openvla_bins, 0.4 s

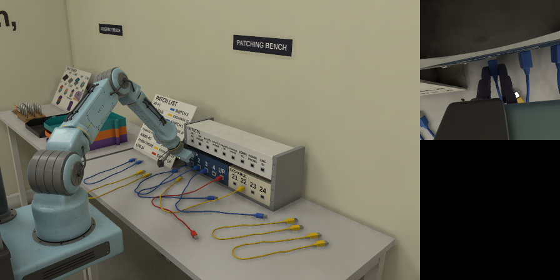R -103 99 1668, 41 67 61, 65 26 -72, 14. Base. Camera 1446, 0 -94 -33

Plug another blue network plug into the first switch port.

132 127 132 128 128 127 28 128 128 128
